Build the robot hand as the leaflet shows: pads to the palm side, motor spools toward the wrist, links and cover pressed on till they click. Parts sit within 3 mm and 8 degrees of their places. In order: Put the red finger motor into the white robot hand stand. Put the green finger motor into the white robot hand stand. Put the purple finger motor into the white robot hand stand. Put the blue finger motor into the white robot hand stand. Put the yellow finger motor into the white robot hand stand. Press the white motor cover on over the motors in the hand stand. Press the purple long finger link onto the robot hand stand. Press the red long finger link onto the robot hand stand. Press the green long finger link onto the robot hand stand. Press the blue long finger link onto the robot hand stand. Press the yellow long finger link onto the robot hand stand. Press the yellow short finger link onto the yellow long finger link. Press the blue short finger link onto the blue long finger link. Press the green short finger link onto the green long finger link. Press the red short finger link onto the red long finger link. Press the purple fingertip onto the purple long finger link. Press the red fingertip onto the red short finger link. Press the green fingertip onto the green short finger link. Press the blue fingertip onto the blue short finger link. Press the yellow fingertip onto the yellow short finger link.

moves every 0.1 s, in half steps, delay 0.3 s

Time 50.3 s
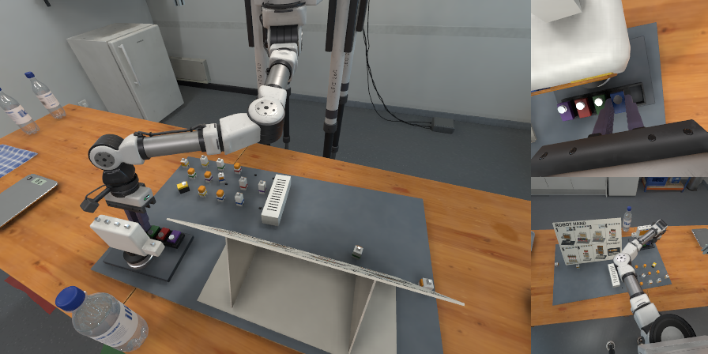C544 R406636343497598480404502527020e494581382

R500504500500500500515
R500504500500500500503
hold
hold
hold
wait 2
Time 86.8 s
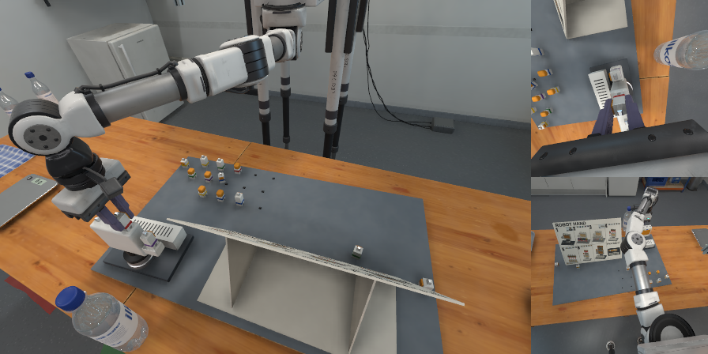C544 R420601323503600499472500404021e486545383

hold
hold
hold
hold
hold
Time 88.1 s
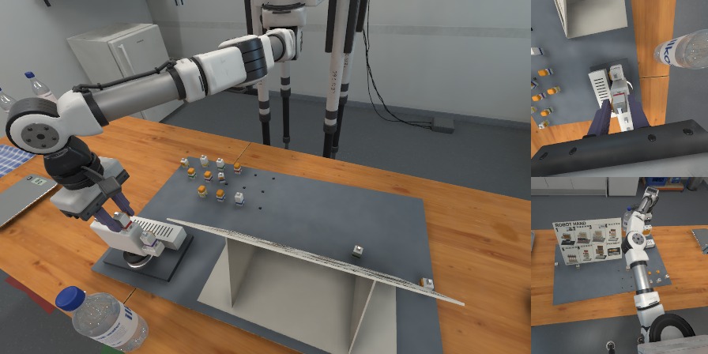C544 R419600323504600499472500404030e485545383

R500444500
R501406507500508500500e489452515
R506386516500518500500
R513376534500538500500
R520382553500556500508
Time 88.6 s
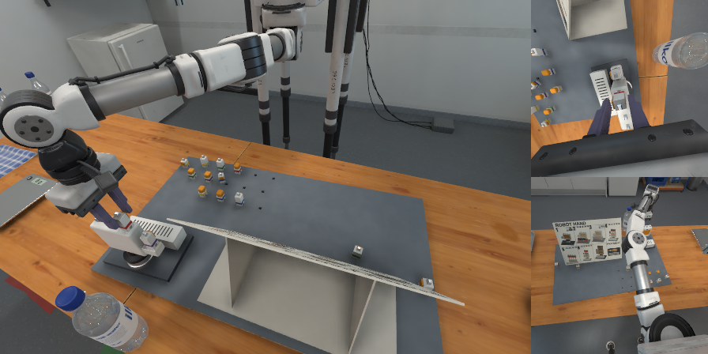C544 R420595323503600499472500404030e485543384

R528400574500574500500e577432509
R534420590499586502500e593438507
R539446603502592501500e600454506
R540468610502592501500e599472505
R540492615502592501500e592488504
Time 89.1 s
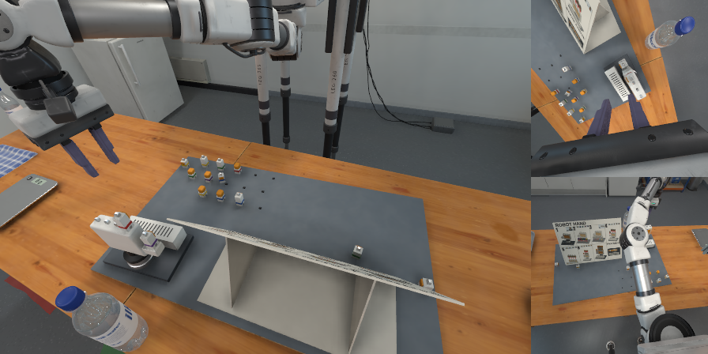C544 R422569331503600498445500416031e493527386

R542512616502594501500e587504502
R541530613503594499500e576520497
R538546610503594499500e567532493
R534560603504594500500e555544490
R532572598504594500500e545552488
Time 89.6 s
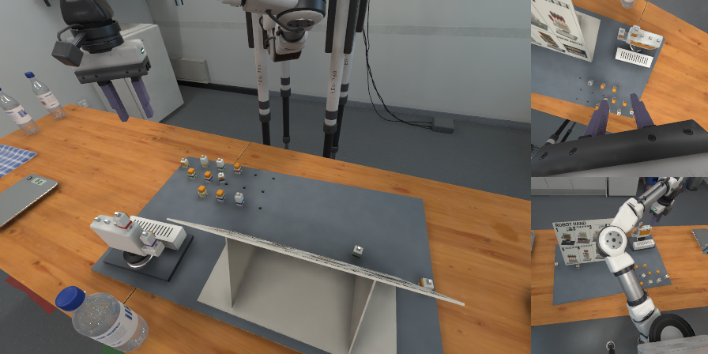C544 R433560360500600497401500489038e518520388

R529582590503592499500
R527588585503592499500
R524596577503592499500e521572483
R523600570503592499500e513572486
R520604562501592498500e506572487
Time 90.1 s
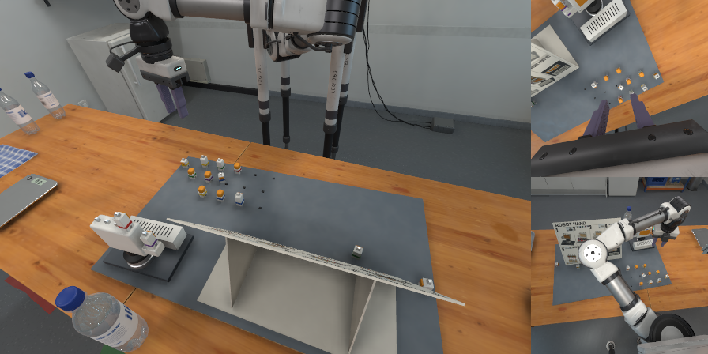C544 R441573383499600499419500558038e531531385

R518610557501590498500e503576488
R515618553501582498500e502572490
R513622550500570500500e501568494
R510614540500550500500e500560496
R508600530500530500500
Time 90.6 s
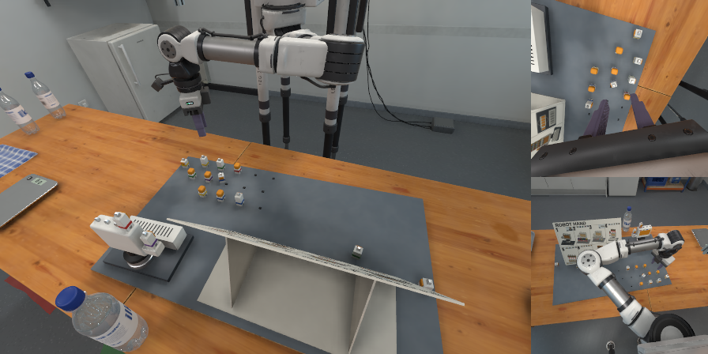C544 R447601402501600500494500600038e534549382

R504574520
R501548512500504500500
R501522503
hold
hold
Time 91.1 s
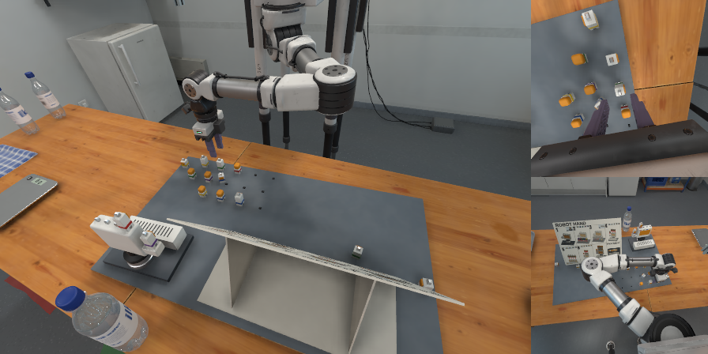C544 R450628412501600500533500595038e534564381

hold
R498512499
R498526499499500502500
R498540499
R498546499e497518501
R500544500e497518501
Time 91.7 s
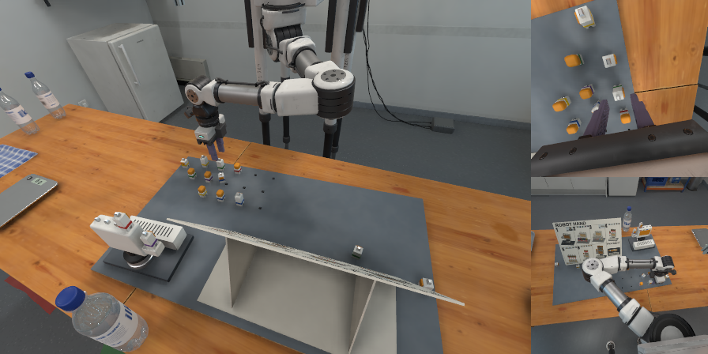C544 R450631412501600500533500594038e533566381

R500532500e497512501
R500516500
R500506500
hold
R500500500500500500462
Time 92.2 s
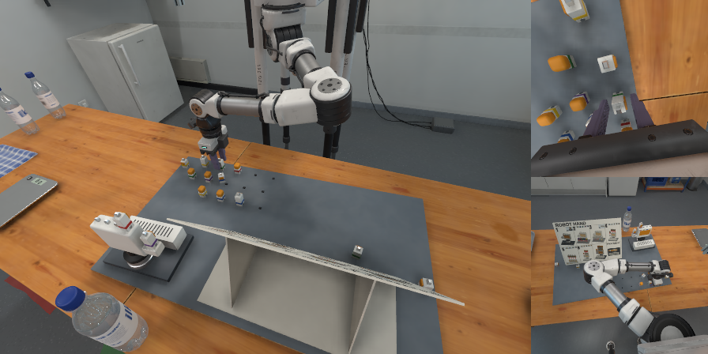C544 R450641412501600500533500594038e533570381

hold
hold
hold
hold
hold
hold
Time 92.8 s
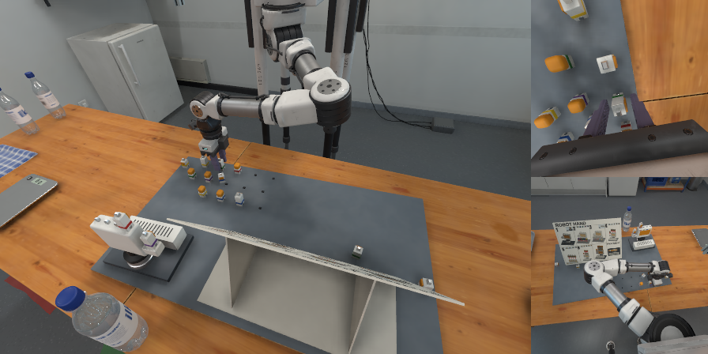C544 R449642412501600499533500594033e533571381

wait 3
R496476494
R489450486
R466428463
R442422443500498500500
R426422425e447456487
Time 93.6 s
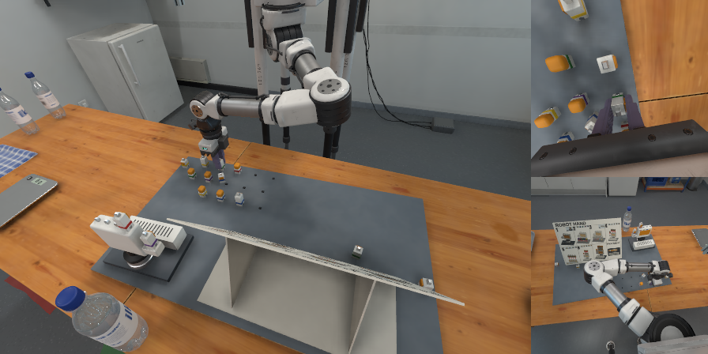C544 R449642412501600499533500594021e533570381

R421426418500498500500e440458488
R421430412
R424436406500498500500
R431442401e442468498
R438442395497496501500e443466500
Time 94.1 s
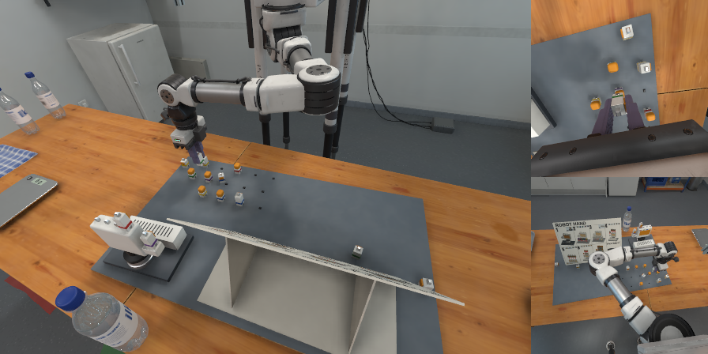C544 R435622397501600500532500595021e523560379

R445442389e442472502
R452444384e443472505
R461448377499498502500e442474507
R469452374e439476510
R482456371498498499500
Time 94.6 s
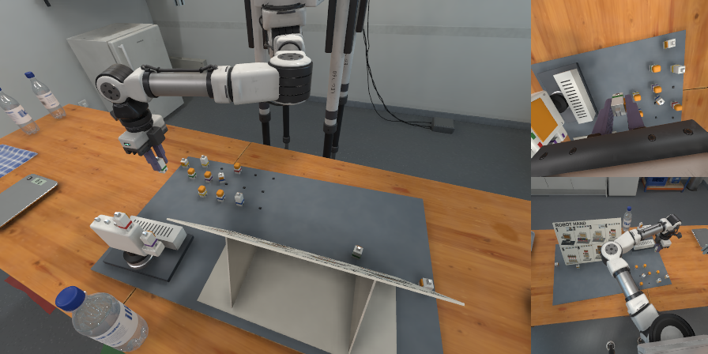C544 R418606372501600500530500595021e508553378

R491462371496498498500
R502474378
R509488392
R511504426497498501500
R508516458
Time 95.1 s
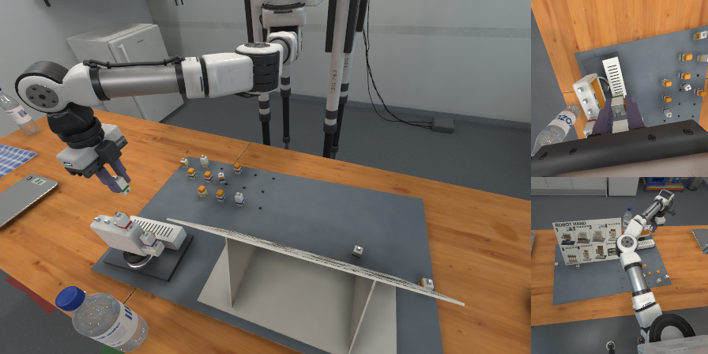C544 R411594341501600501528499596021e490548381

R506522483
R503520493
R503514499
hold
R500502500
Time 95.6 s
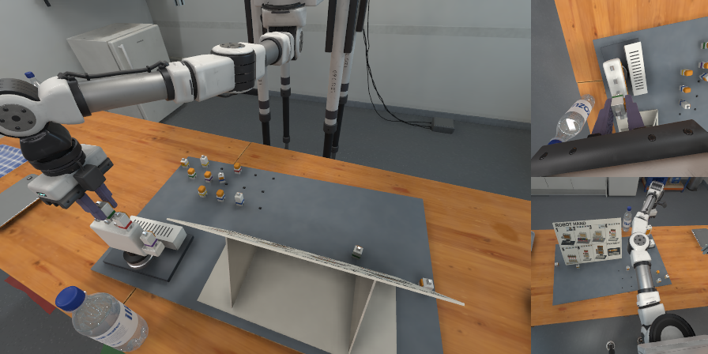C544 R413594325501600500527500596021e479549384

hold
hold
hold
R500504500
R499510502498500499500
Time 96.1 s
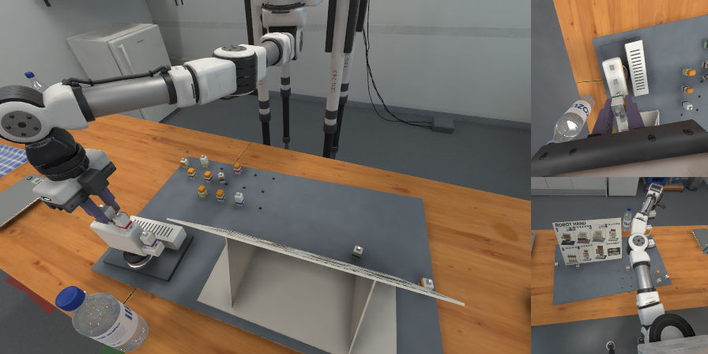C544 R413596325501600500527500596021e480550384

R499516502
R500518500
R501520498
R500518500
R500512500e504500500
hold
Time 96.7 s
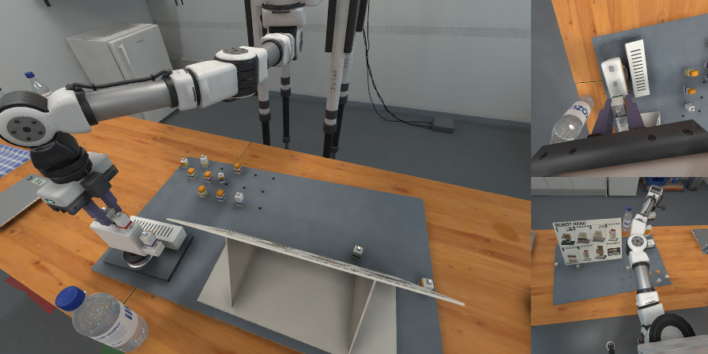C544 R413599325502600499527501596021e481551384

hold
hold
R500502500
R500496500
hold
hold
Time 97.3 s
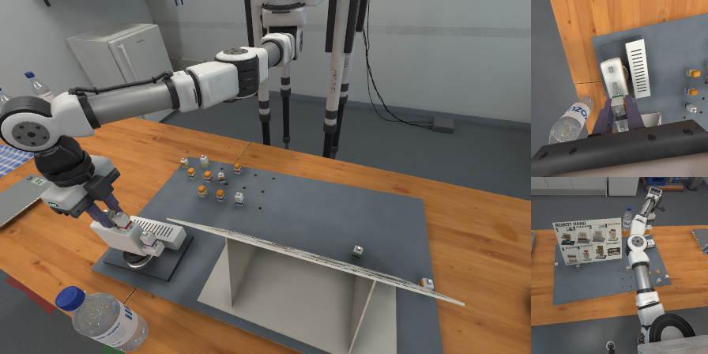C544 R413601325501600499527501596021e481551384

R500496500500500500514
R500496500500500500509
hold
hold
R500498500
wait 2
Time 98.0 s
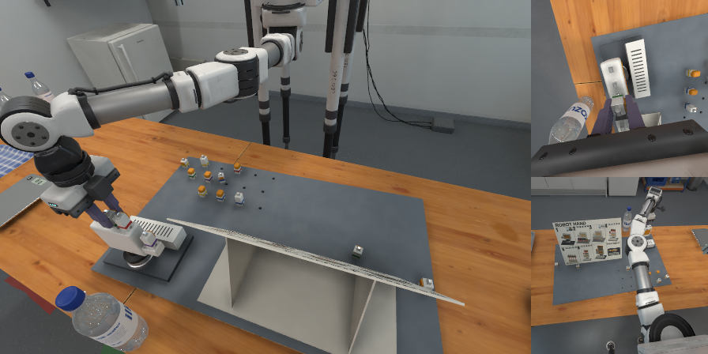C544 R413600325501600499527501596029e481551384

hold
R500472500
R502442501
R508402506499500502500
R519386515501500503508e519440506
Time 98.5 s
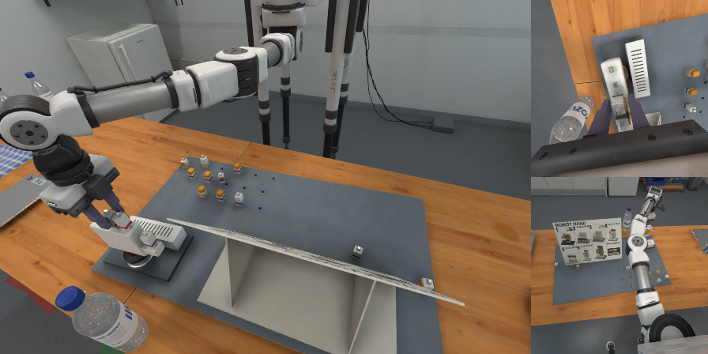C544 R413600325501600499527500596030e481551384

R542396532502500505500
R565424551502502505500
R587466566503502508500
R598502575505502509500e664512482
R602536579507502510500e665530494
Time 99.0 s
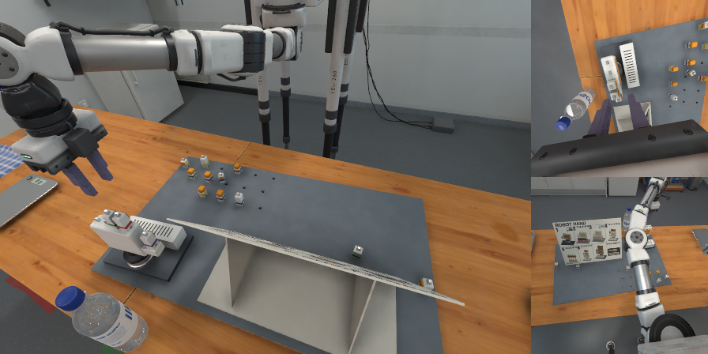C544 R419577329499600499527501596030e486540384

R600558580507502510500e655542507
R596576579506502511500
R591586574506502511500
R586594567506502511500e623574534
R579602564506502511500
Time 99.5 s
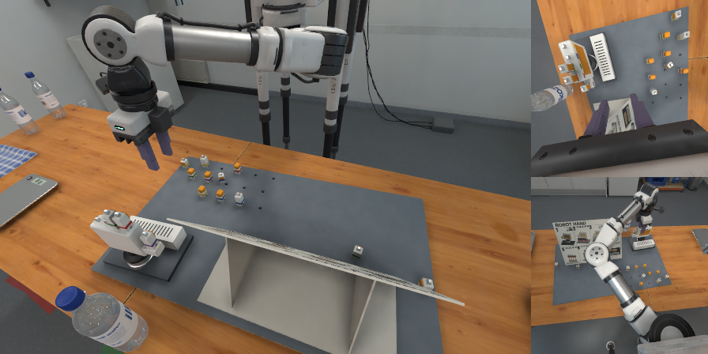C544 R440580346492600501529501596038e525543381

R574608560506502511500
R566616554505502509500e588582553
R555616544504502506500e571574552
R540612533504502506500e550566545
R524594520503500503500
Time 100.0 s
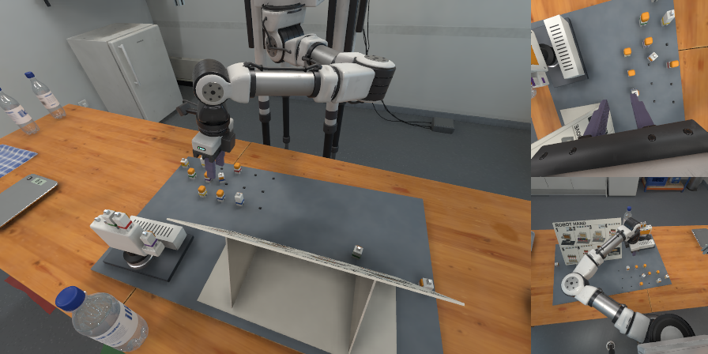C544 R463606364481598505531501595038e556562390

R511566509
R503538503
hold
hold
R500500500
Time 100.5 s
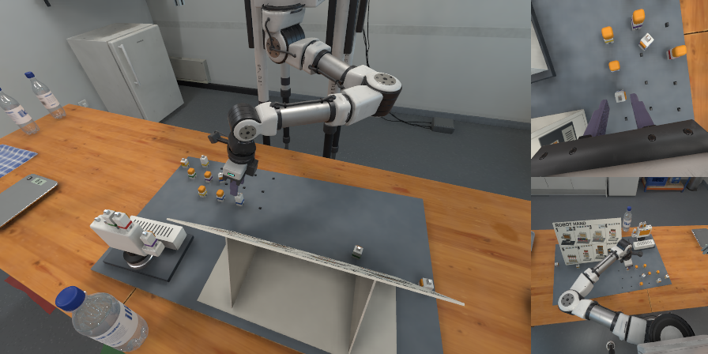C544 R470629370478597507531500595038e567577399

R500500500
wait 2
R497512501
R497524503500502500500
R497540503
R500546500
R500544500
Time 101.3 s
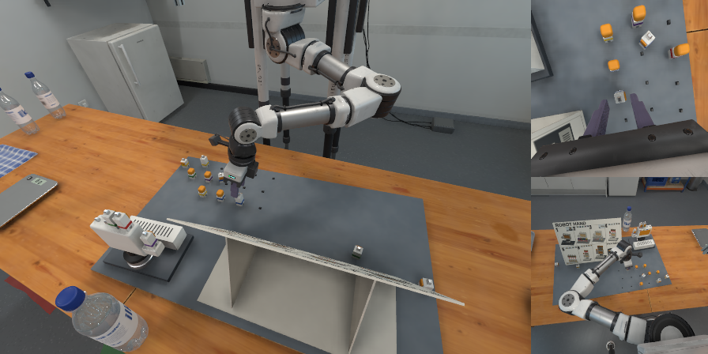C544 R470631370478597507531500595038e567579399

R500532500
R500516500
hold
hold
R500500500500500500462
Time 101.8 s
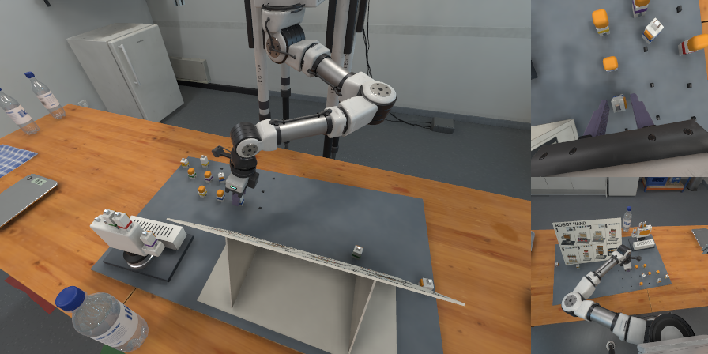C544 R470640370478597508532500595038e566584400

hold
hold
hold
hold
hold
hold
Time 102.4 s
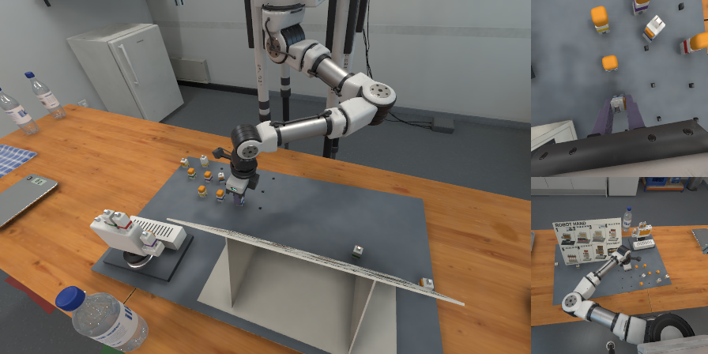C544 R470642370478597508532500595021e566584401

hold
R498474499e502484496
R493444501e499466488
R475412502e485454476
R453396503e467446461
R431390497
R414394492500498500500
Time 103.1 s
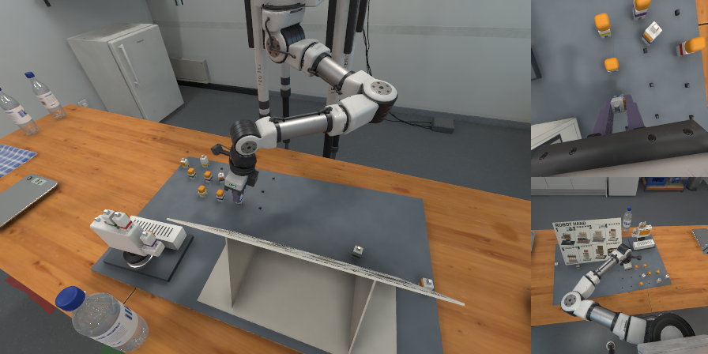C544 R470637370478597507532500595021e566581400

R404400485
R401408477500498500500e400444448
R399414465500498500500
R397418456
R398424443499498502500e390446472
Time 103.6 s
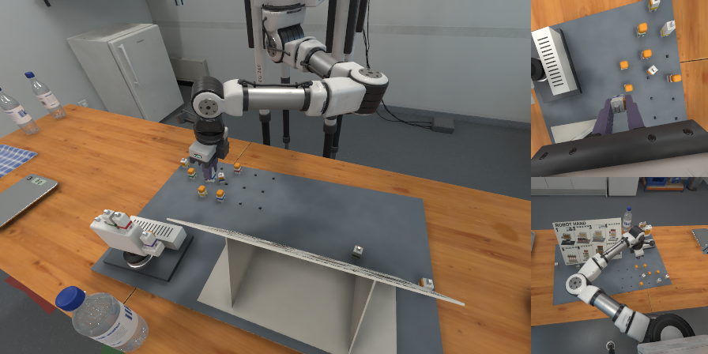C544 R452610369478597507531500595021e551568387

R402428431499496502500e386444481
R408436417e384452489
R414448408e376460497
R425468398497498501500e378468504
R436490394e376482512
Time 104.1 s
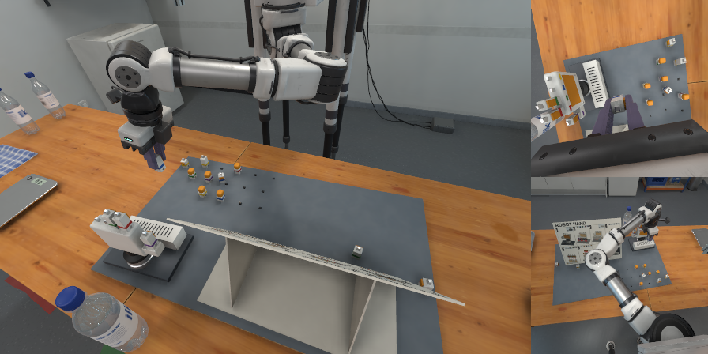C544 R426590357478597507529499596021e523554379

R452520403497496501500e392498515
R470552421
R487566446
R495556472
R500538489
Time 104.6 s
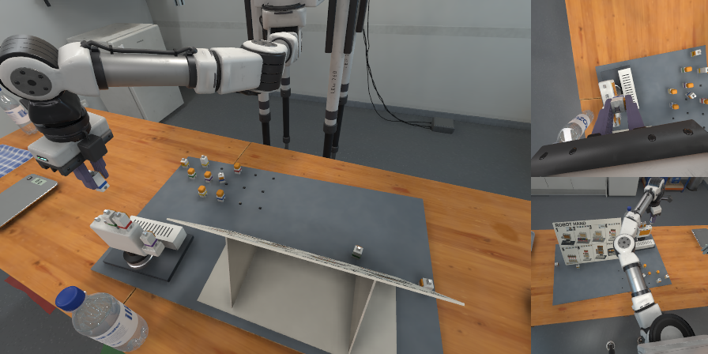C544 R408583334478597507528499596021e492547381

R503526497
R503516499
hold
R500504500
hold
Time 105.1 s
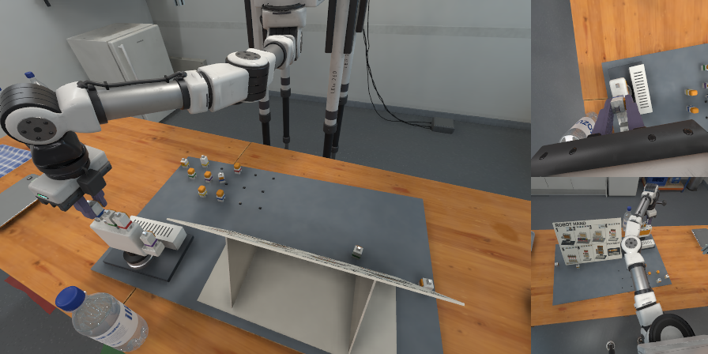C544 R406595327478597506527500596021e486553382

hold
hold
R502506501
R502512501498500499500
R502518501
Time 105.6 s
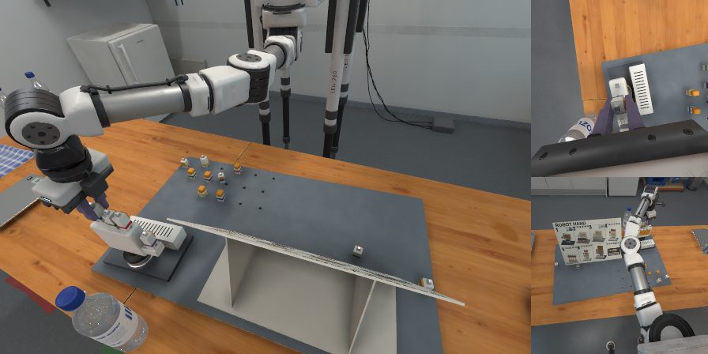C544 R406596327478597506527500596021e487553382

R500520500
R501520498
R500518500
R500510500
hold
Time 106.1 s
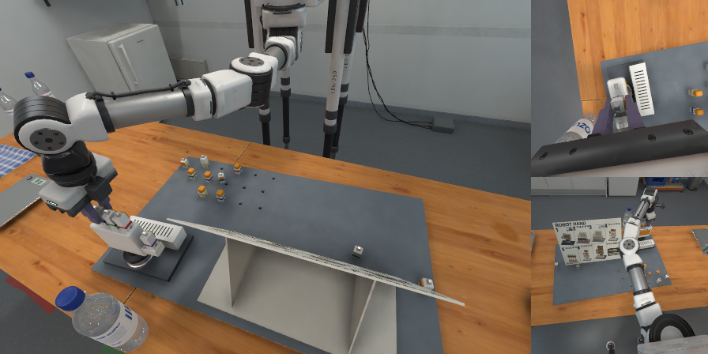C544 R406600327478597505527501596021e488555381

hold
R500504500
R500498500
R500496500
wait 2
R500496500500500500514
R500496500500500500509
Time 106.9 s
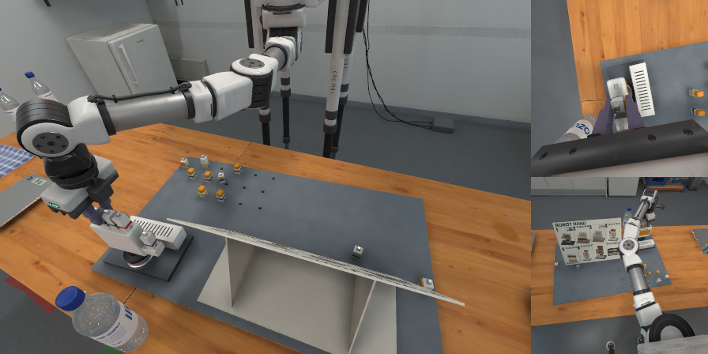C544 R406600327478597505527501596021e488556381

hold
hold
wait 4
R500472500
R502442501e498462505
R504402511
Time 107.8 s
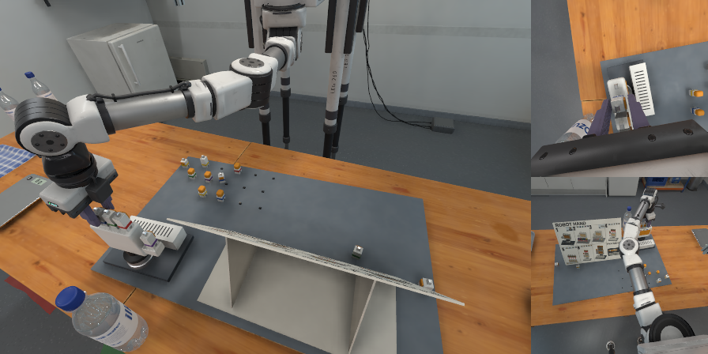C544 R406600327478597505527501596030e488556381

R509384528500502500508
R519394564
R531424595500502500500e591472488
R540468621e610492486
R544504632503504499500e603508490
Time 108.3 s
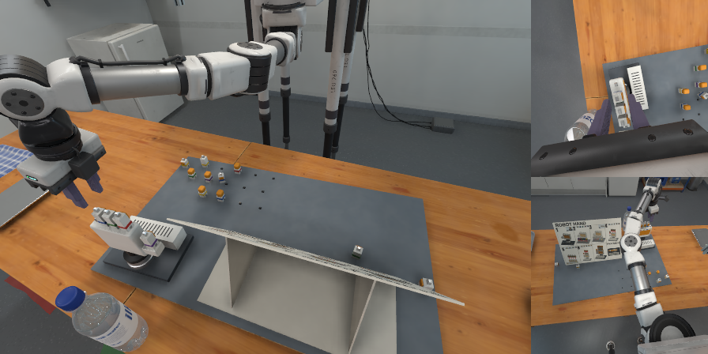C544 R407583329478597505527501596030e488547382

R541536633e591524493
R540554630503504499500e579534496
R539566627e571540499
R537572622e559544500
R535580617504504500500e549540503
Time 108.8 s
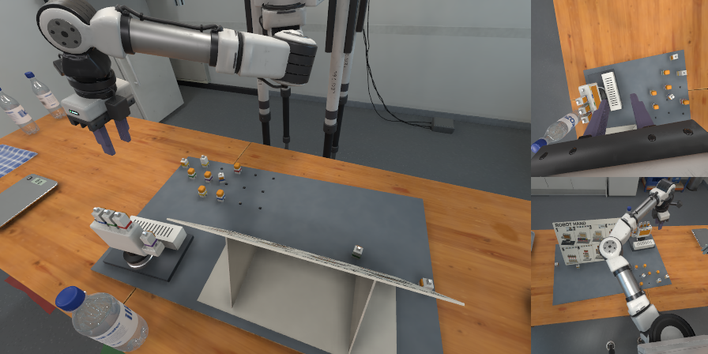C544 R415575354478597505529502596038e512545379

R534586614
R534592610
R531596606502502501500
R527602600502504501500
R525604595e511548505
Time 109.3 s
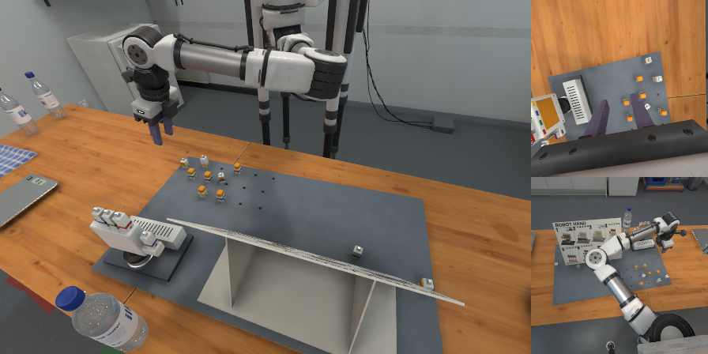C544 R425594387478597506531501595038e527555379

R523602581e506542505
R519594566
R511572543
R505548522
R502524505
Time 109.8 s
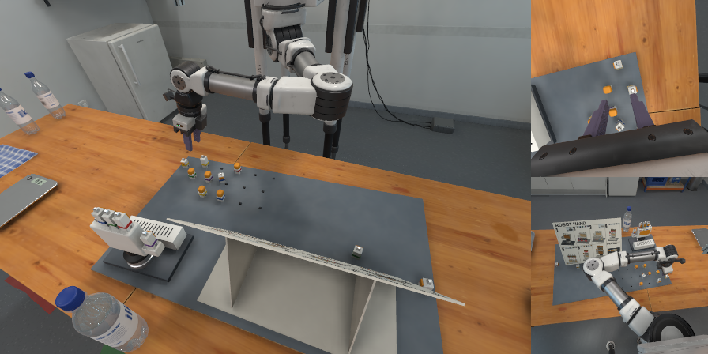C544 R432619412477597507533501594038e532567380

hold
hold
hold
R498512499
R497526501500498500500
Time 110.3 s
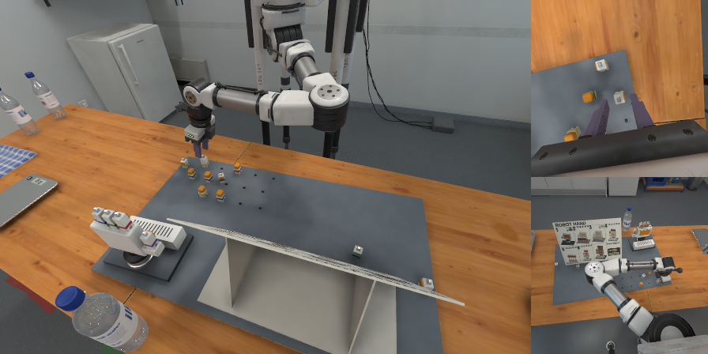C544 R434631417477597508533500594038e532574381

R499542502
R500548500
R500544500
R500532500e499510502
R500518500
hold
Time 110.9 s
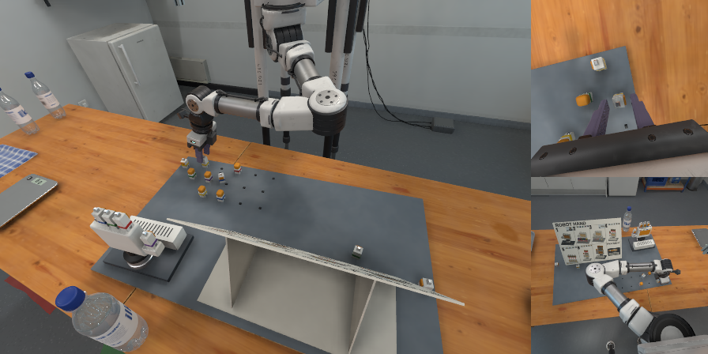C544 R434638418477597507533500595038e532578382

hold
R500498500500500500462
hold
hold
hold
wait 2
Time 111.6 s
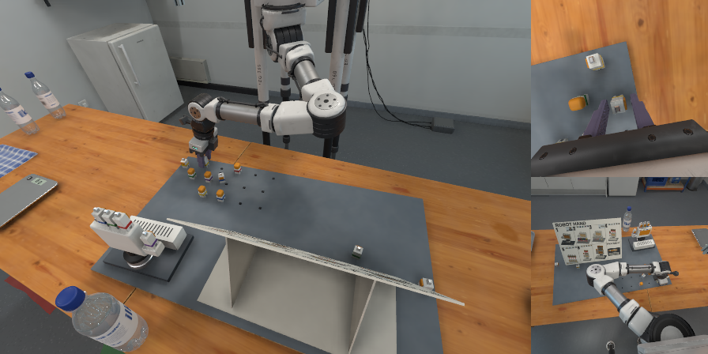C544 R434642418477597507533500595038e532579382

hold
hold
R496476494
R490452484
R467428461
R445420442
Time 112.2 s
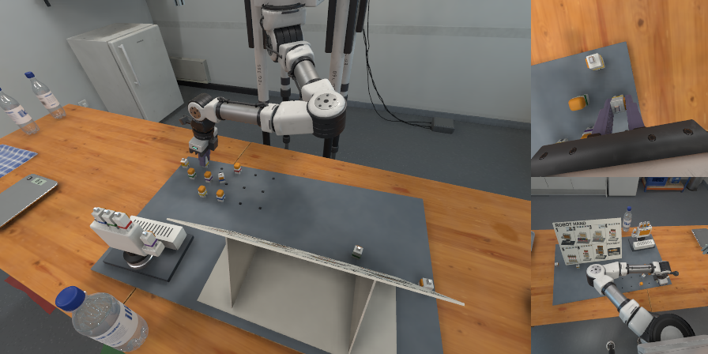C544 R434642418477597507533500595021e532579382

R426420425500498500500e444454483
R422426416e436454486
R423432408500498500500e439462490
R427436403500498500500e437466493
R433438395e443466496
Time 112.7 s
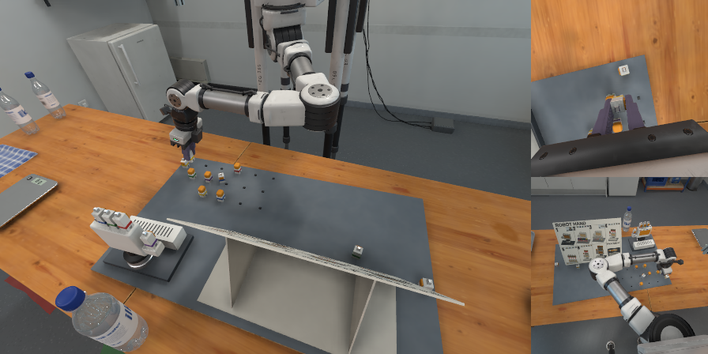C544 R424626407478597507532500595021e524571379

R439440391497496501500e446466498
R448442387
R456444384
R466448377499498502500e443468505
R474452374e439466508
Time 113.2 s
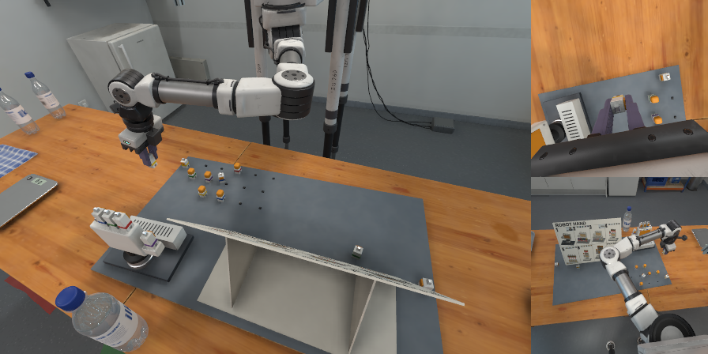C544 R406609382478597507530500595021e509562378

R484454370497496501500e436468511
R493462370e432472515
R505472377
R513486394
R513504427
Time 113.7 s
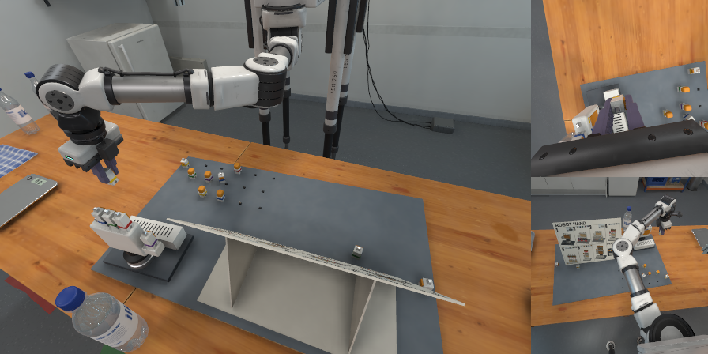C544 R398596351478597507529499596021e494555380

R508518458
R504524482
R502520495498498499500
R503512499
R503506499
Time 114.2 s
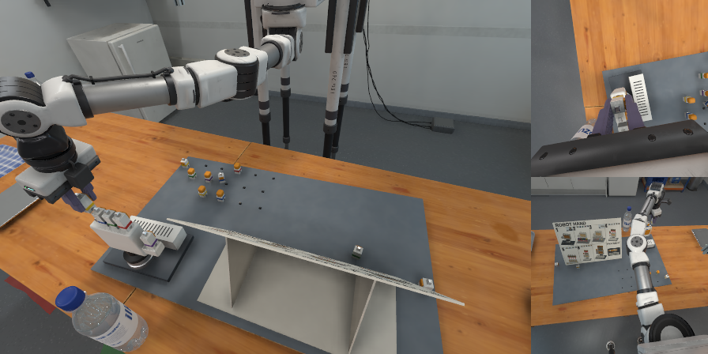C544 R400593329478597507528500596021e480551384

hold
hold
hold
R500508500
R500514500
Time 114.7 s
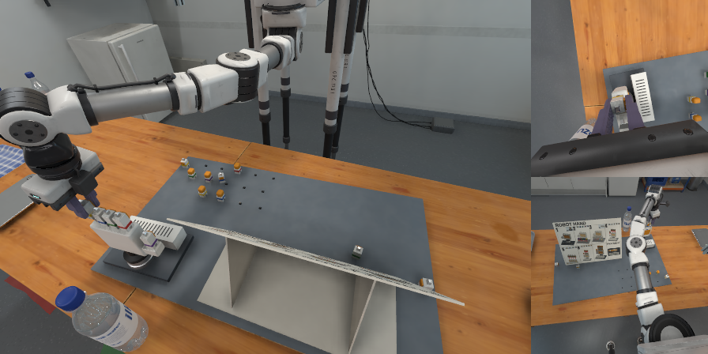C544 R400596329478597506527501596021e481553383

R500520500
R500520500
R500520500
R500518500
R500512500
hold
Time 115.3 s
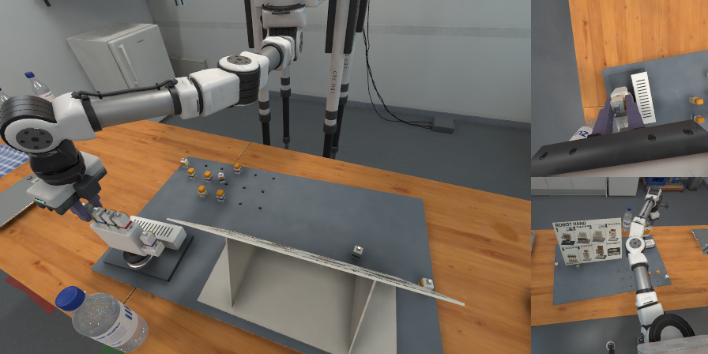C544 R400600329478597506527500596021e481555383

hold
R500504500
R500498500
R500496500
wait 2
R500496500500500500515
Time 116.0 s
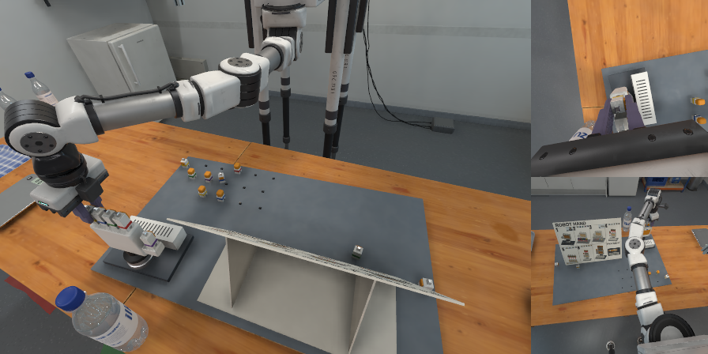C544 R400601329478597506527500596021e481556383

R500496500500500500509
hold
hold
hold
hold
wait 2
